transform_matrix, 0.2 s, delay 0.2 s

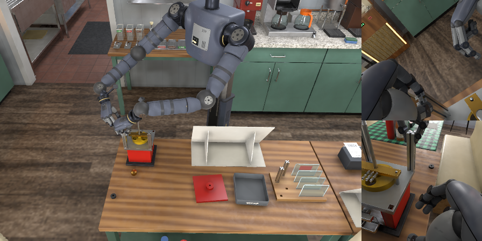R 590 -154 952, -34 39 -85, 72 69 2, 41, tips 15 19 124, 24 75 125, 6 75 125, -10 40 66, -21 39 60. L 652 6 1017, -1 -9 -100, -69 72 -6, 0, tips 16 -35 123, 16 -54 124, 7 -45 63, -10 -43 56, -22 -42 50. Base. Camera 1126 972 2000, -51 -56 -65, -75 66 1
right matrix: -0.599 0.724 -0.343 0.590 0.610 0.690 0.391 -0.154 0.519 0.025 -0.854 0.952; gripper: 0.041; thumb: 0.015 0.019 0.124; index: 0.024 0.075 0.125; middle: 0.006 0.075 0.125; ring: -0.010 0.040 0.066; little: -0.021 0.039 0.060
left matrix: -0.720 -0.694 -0.009 0.652 -0.691 0.718 -0.086 0.006 0.066 -0.056 -0.996 1.017; gripper: 0.000; thumb: 0.016 -0.035 0.123; index: 0.016 -0.054 0.124; middle: 0.007 -0.045 0.063; ring: -0.010 -0.043 0.056; little: -0.022 -0.042 0.050
base: 0.000 0.000 0.000

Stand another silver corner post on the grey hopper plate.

right matrix: -0.599 0.724 -0.343 0.590 0.611 0.689 0.389 -0.154 0.518 0.023 -0.855 0.952; thumb: 0.015 0.018 0.124
left matrix: -0.720 -0.694 -0.009 0.652 -0.691 0.718 -0.086 0.006 0.066 -0.055 -0.996 1.016; gripper: 0.039; thumb: 0.015 -0.015 0.124; index: 0.014 -0.088 0.123; middle: 0.006 -0.043 0.071; ring: -0.010 -0.041 0.063; little: -0.021 -0.039 0.058
